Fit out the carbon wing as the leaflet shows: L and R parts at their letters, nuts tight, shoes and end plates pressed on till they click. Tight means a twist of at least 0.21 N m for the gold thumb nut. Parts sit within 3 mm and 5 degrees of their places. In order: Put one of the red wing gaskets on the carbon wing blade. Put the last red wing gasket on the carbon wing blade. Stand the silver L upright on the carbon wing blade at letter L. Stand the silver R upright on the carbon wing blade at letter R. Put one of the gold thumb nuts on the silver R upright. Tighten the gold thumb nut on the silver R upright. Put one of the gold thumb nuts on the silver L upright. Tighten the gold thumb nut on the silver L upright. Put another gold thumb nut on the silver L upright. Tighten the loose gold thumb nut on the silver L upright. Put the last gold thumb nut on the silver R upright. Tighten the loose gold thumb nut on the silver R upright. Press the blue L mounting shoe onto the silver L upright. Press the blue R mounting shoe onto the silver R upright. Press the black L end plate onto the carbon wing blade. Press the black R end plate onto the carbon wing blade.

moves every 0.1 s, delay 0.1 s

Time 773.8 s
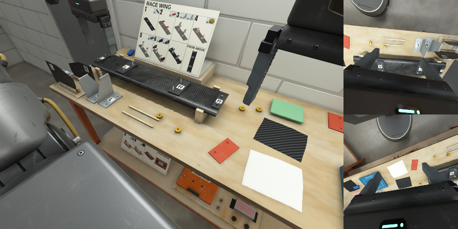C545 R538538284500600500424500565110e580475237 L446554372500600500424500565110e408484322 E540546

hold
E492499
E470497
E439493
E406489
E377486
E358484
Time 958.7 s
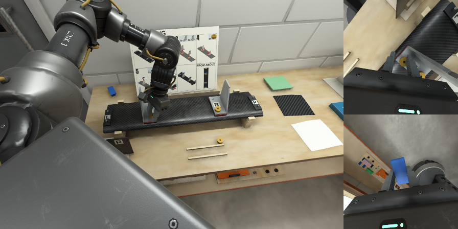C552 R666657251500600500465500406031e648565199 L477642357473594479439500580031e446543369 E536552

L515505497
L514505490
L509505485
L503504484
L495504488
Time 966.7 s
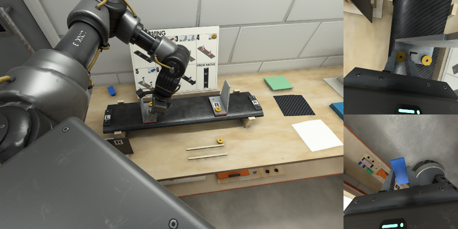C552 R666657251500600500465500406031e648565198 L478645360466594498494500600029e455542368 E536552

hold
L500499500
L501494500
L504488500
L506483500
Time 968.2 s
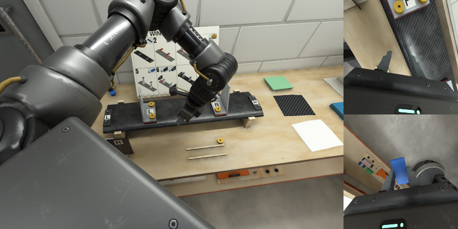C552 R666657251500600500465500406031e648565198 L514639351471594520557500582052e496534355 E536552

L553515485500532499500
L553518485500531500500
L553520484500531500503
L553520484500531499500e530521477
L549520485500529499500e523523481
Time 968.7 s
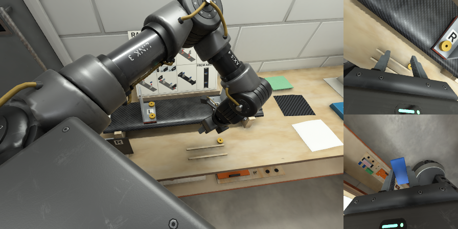C552 R666657251500600500465500406031e648565198 L540647343485594531591501541055e515541342 E536552

L540516488500524499500e515524488
L528512492500517499500e507521495
L514506496500509499500
L504503499
hold
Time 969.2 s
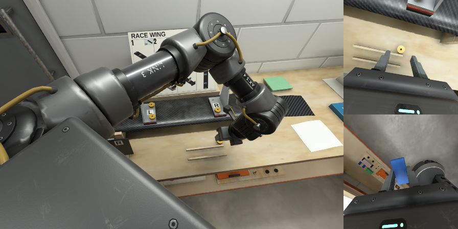C552 R666658251500600500465500406031e648565198 L556655338496594534599500512055e519550338 E536552

hold
hold
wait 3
L499502500500500500492
L499512503
L499523506500501500487
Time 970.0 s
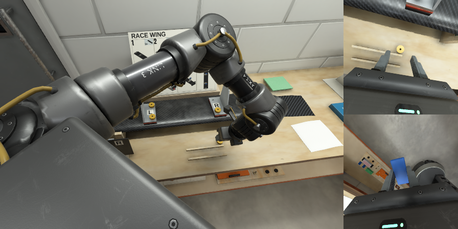C552 R666658251500600500465500406031e648565199 L555655339496594534599500512052e519551339 E536552

L498530509e497527502
L498531509e493532504
L498526508e491530505
L499518506e495521502
L499509503e497510501
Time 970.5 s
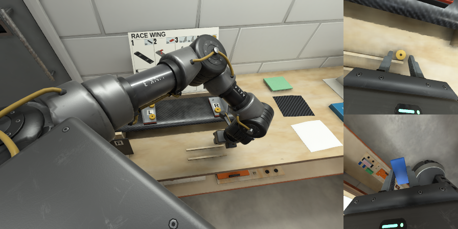C552 R666658251500600500465500406031e648565198 L555669342496594534599500511042e517564340 E536552

L500503501
hold
L500500500500500500460
L500500500500500500460
L500500500500500500460
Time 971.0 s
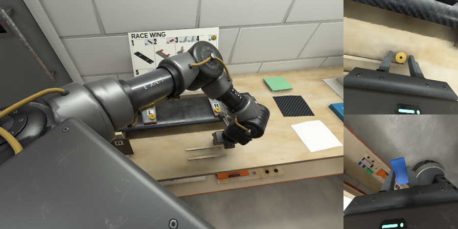C552 R666658251500600500465500406031e648565198 L555670343496594534599500511042e516565340 E536552

hold
L499499500500500500471
hold
L500498500
L500489500
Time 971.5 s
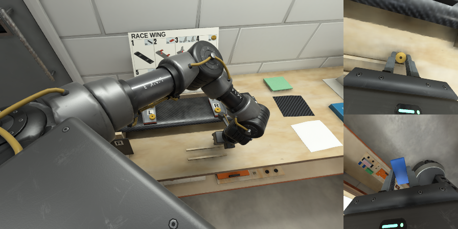C552 R666658251500600500465500406031e648565199 L555670343496594534599500511027e516565340 E536552

L500479500
L499474500
L499478499
L500486500
hold
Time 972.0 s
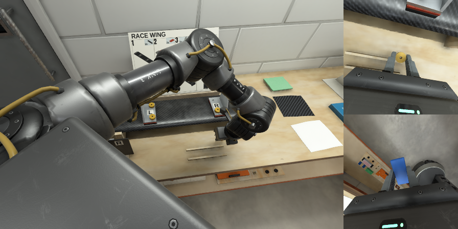C552 R666658251500600500465500406031e648565199 L555660343496594534599500511027e515558342 E536552

hold
hold
hold
L498488504500506500500
L497475509500512500500
L496461516500518500500
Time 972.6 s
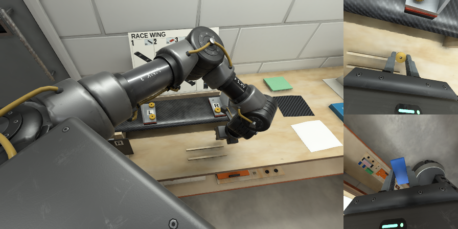C552 R666658251500600500465500406031e648565199 L554657344498594534600500506027e513554344 E536552

L495455519500521500500
L494453523500523500500e469456520
L493457526500523500500e465458519
L492467532500523500500
L490478538500524500500
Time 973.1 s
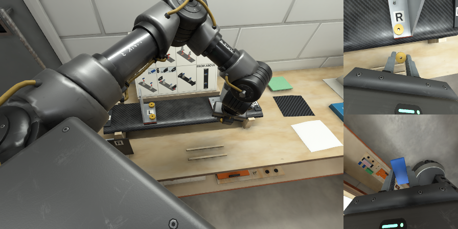C552 R666658251500600500465500406031e648565199 L552636355511594533595500469027e498535354 E536552

L487490546500524500500
L485499550500524500500e451506523
L485508550500523500500e453516521
L486513546500522500500e462519516
L489514537500519499500e472518511
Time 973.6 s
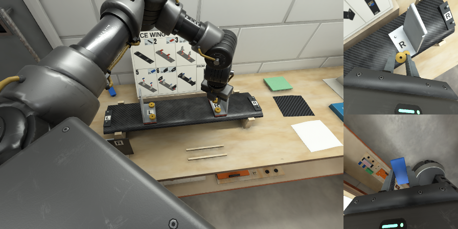C552 R666658251500600500465500406031e648565198 L546634377522594526575500434027e477538364 E536552

L493511526501514499500e479519508
L496507513501508500500
hold
L500500500
hold
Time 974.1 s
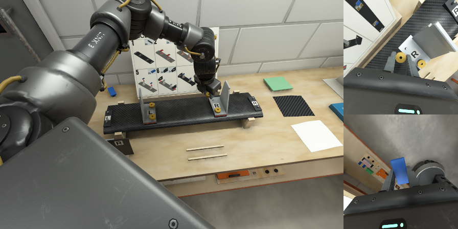C552 R666658251500600500465500406031e648565198 L543638387527594522563500422027e471543366 E536552

hold
hold
hold
L511504501
L520509502499500500500
L521512502
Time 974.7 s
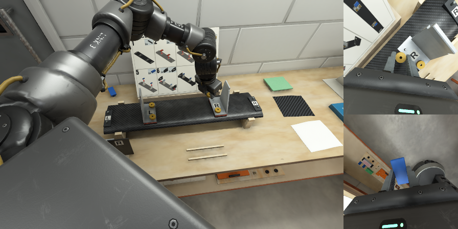C552 R666658251500600500465500406031e649565199 L547640387526594521563500422027e476544365 E536552

L514512502
L506507501
hold
hold
hold
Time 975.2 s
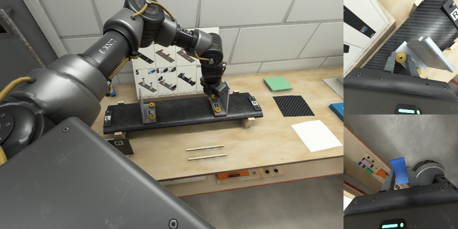C552 R666658251500600500465500406031e648565198 L550643387526594521563500422027e479547364 E536552

hold
hold
L500501500
L500503500
L500504500500499500500
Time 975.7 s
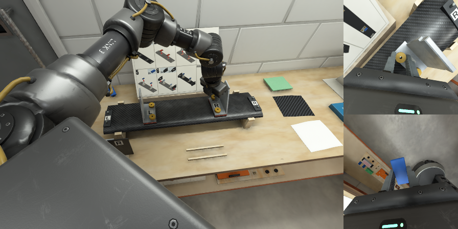C552 R666658251500600500465500406031e648565199 L550644387526594521563500422027e479547364 E536552

L500505500
L500504500
L500505500
hold
L500502500
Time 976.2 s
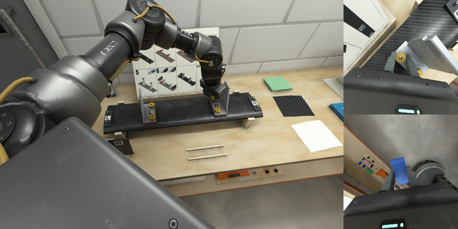C552 R666658251500600500465500406031e648565199 L551646388526594522564500423027e480549364 E536552

hold
hold
L500502500500510500500
L501503500500520500500
L501503500500529500500
L501503500500533500500
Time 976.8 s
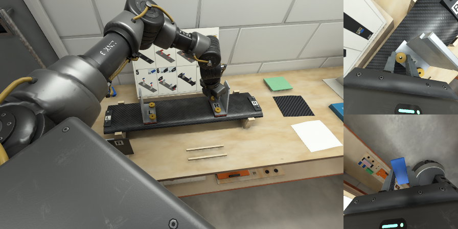C552 R666658251500600500465500406031e648565199 L551646388529594517550500413026e478548365 E536552

L501503500500536500500e495503502
L500503500500535500500
L500503500500532499500
L500503500500527500514e504508500
L500503500500517500506
